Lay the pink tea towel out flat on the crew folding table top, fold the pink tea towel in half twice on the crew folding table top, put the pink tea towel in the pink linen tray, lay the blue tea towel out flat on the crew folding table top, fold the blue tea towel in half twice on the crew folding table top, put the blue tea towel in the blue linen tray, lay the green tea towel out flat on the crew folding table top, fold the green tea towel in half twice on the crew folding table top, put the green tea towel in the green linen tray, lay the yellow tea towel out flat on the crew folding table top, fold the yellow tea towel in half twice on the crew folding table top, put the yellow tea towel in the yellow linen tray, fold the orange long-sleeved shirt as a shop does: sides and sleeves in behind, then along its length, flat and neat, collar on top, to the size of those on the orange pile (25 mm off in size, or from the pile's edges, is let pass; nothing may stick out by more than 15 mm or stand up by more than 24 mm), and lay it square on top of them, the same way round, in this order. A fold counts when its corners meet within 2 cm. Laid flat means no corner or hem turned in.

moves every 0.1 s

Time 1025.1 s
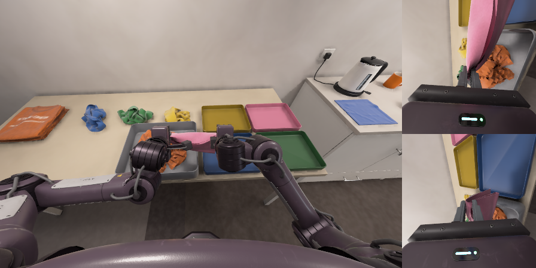C550 R518607343500562579500579438015e575616263 L468607341499561579500579439006e390588278 E500550

B500465499
B501471500
B500477500
L504499498500500500500 B500482500
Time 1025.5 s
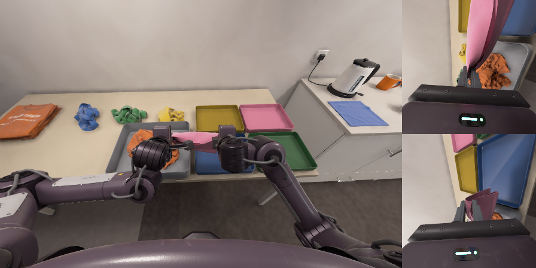C550 R521607342500561579500579439015e580616262 L470607342500561579501579439006e394586279 E500550

B500487499
hold
L498500499 B501496500
B503492501
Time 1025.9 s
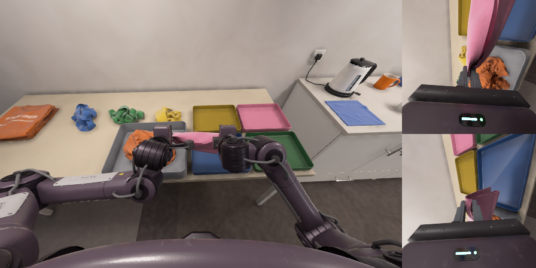C550 R521607343500561579500579439015e580616261 L470607342500561579501579439006e394587279 E500550

L499499498 B505483501
B508474500
B511465500
B513457501
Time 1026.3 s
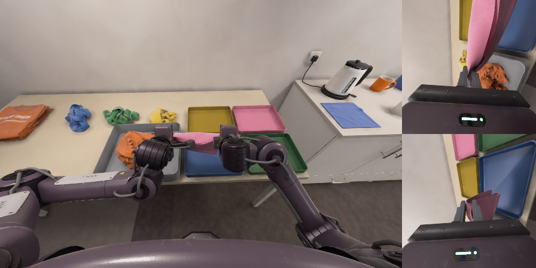C550 R522607343500561579500579439015e583616262 L472607342500561579501579439006e397586281 E500550

B515451501
B517446501
B519442501
B520438502
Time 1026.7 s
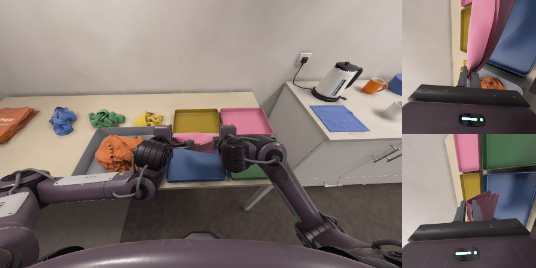C550 R521607343500561579500579439015e578616260 L471607342500561579501579439006e392586279 E500550

B520436502
B520435501
B520434501
B520435501
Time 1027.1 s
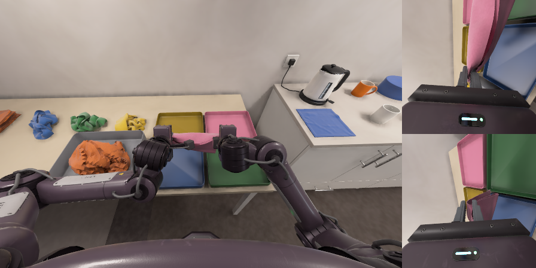C550 R521607342500561579500579439015e577616260 L470607342500561579501579439006e391586279 E500550

B520438501
B519442501
B517447501
B515452501
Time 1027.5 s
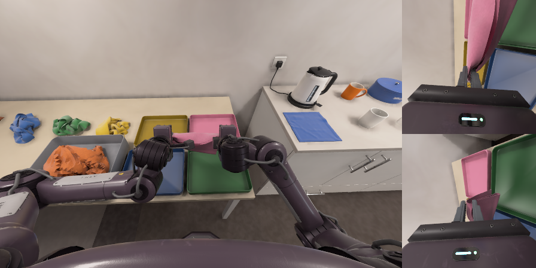C550 R521607342500562579500579438015e577616260 L470607342499562579501579438006e391586278 E500550

B513458501
B510466501
B508474500
B505482500
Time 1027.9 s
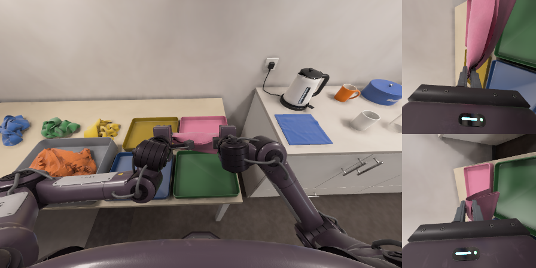C550 R521607342500561579500579439015e578616261 L470607342499561579501579439006e392586279 E500550

B503491500
hold
hold
hold
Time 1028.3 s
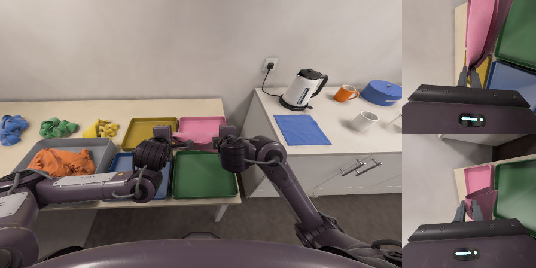C550 R521607342500561579500579439015e581616261 L470607342500561579501579439006e394586279 E500550

hold
hold
hold
hold
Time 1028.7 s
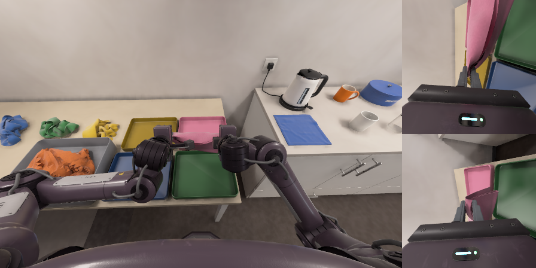C550 R521607342500561579500579439015e580616261 L470607342500561579501579439006e394586280 E500550

hold
hold
hold
hold
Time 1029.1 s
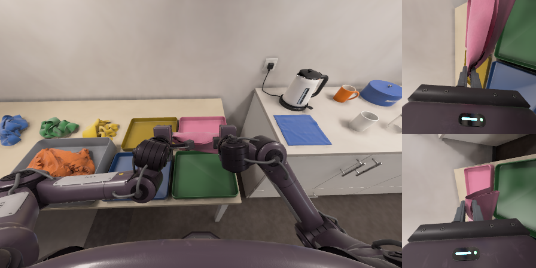C550 R521607342500561579500579439015e581616261 L471607342500561579501579439006e395586280 E500550

hold
hold
hold
hold
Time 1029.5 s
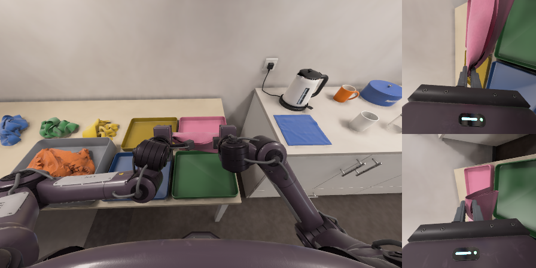C550 R521607342500561579500579439015e581616261 L471607342500561579501579439006e395586280 E500550

hold
hold
R501500504 L502500504
R502501512 L504501512e516526493
R504504524 L506503523e530545484
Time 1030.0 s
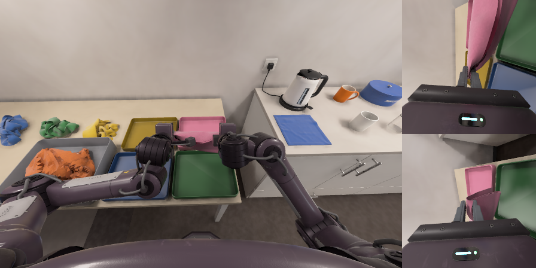C550 R521608347500561579500579439015e582615264 L472607346500562579501579438006e398591279 E500550

R505506535500499500500 L507504533e547558475
R506506541 L506506539e561558470
R506505542 L504507541501499500500
R506505542 L504507541501499500500
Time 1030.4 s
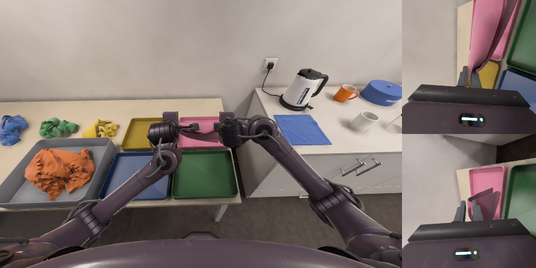C550 R523611365500562579501579438015e590603277 L473611363499562578502578438006e421614267 E500550

R506505543 L504506541501499501500
R506504543501499501500 L505506542
R505504543 L505506544
R505505543500499500500 L506507543
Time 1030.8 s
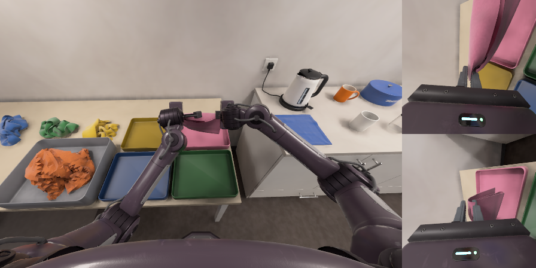C550 R526614384499562579501579438015e595591287 L475615383498562578501578438006e441618267 E500550

R504505542 L506506542e533490518
R504505542501499500500 L505504542501499500500e529486522
R503506541 L504504541
R501509536 L503506536
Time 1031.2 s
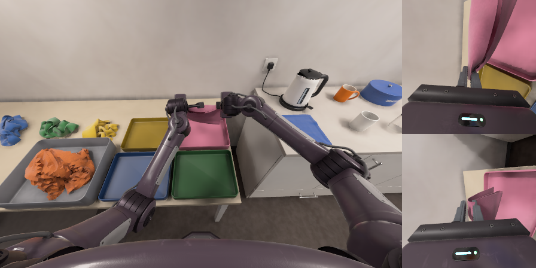C550 R528617403499562579501579438015e590585294 L477619401497562578502578438006e453613276 E500550

R499511530 L502509531
R498514525 L501511526
R498516522 L500512522
R499519519 L499513521
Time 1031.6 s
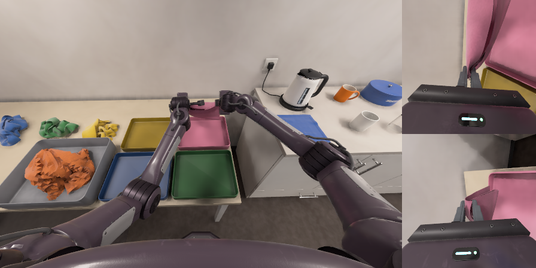C550 R528623413499562579502579439015e583583298 L478625411497562578502578438006e457607282 E500550

R499518518 L500513520
R499518515 L500513517
R499516512 L499513513
R499514505 L498512507
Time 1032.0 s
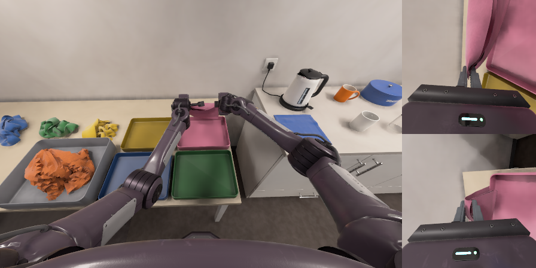C550 R528632421498561579501579439015e576583301 L478633419497562578502578438006e458602287 E500550

R499512500 L498511501
R499513496 L498511497
R499512494 L498511496
R500512492499500500500 L499511493499500500500
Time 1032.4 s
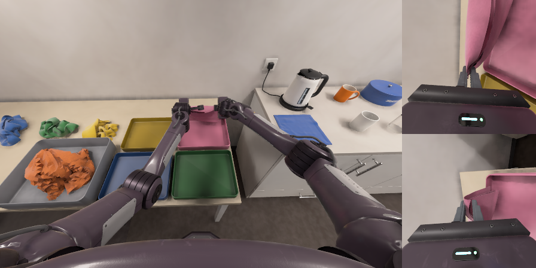C550 R528637421498561579502579439015e574584301 L478638419497562579502579438006e458603287 E500550

R500512489498500500500 L499511490498500500500
R500513487497500500500 L499510487498500500500
R500512485497500500500 L499510484497500500500
R499511483496500500500 L499512483496500500500
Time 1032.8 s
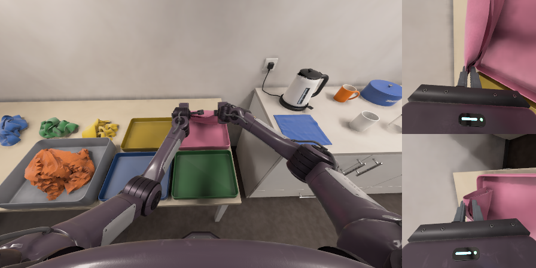C550 R528644415498565576502576435015e576587299 L478644413497565576502576435006e457606284 E500550

R499512483496500500500 L499513483496500500500e504505493
R500513482495500500500 L500514482495500499500
R501515480493500500500 L501516480493500499500
R501516479492500500500 L500515481493500500500
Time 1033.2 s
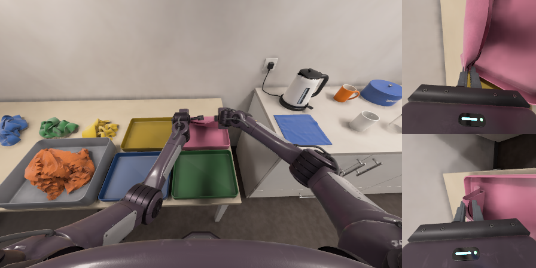C550 R528650407498572570502570428015e578589296 L478651405498572570502570428006e458609279 E500550

R501518479492500500500 L499516481492499500500
R501518479492500499500 L499518480491499500500
R500517479491500499495 L500518480491500500500
R500517480490500500495 L501517480491500500500
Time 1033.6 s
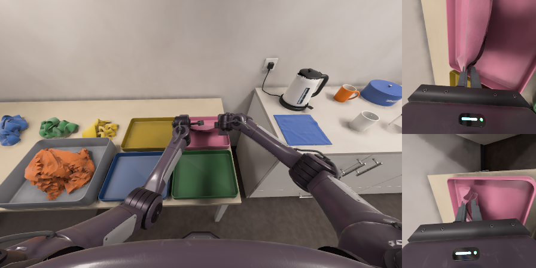C550 R529658399499580560502560420010e578592294 L478659397498580560503560420006e458611277 E500550

R501517481490500500495 L501516480490500500500
R500517481490500500500 L500516481489500500500
R499517481490500500500 L500516482490500499500
R500515484491500500500 L500515485491500499500
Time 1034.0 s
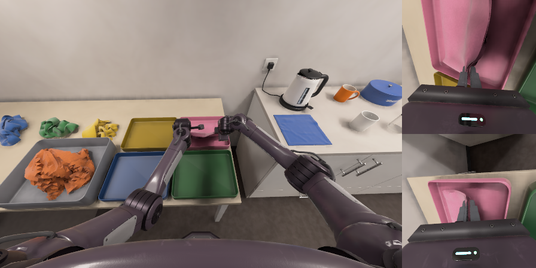C550 R529666391499588547502547412005e576594294 L478666390498588547503547412006e458611276 E500550

R499512486492500499490 L499514487492500500500
R499510489493500499500 L499510489493500500500
R500508492495500500500 L499508491495500500500
R500505494496500500500 L500505494497500500500
